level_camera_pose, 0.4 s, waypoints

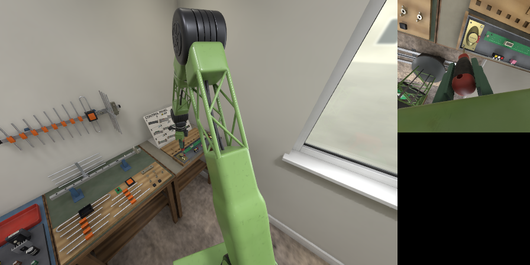R -115 598 712, 0 100 0, 14 0 99, 32. Base. Camera 760, 0 56 83, 100 0 0
R471650428500600500514500599032 B500500500

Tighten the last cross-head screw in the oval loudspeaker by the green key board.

R471650428500600500514500599001
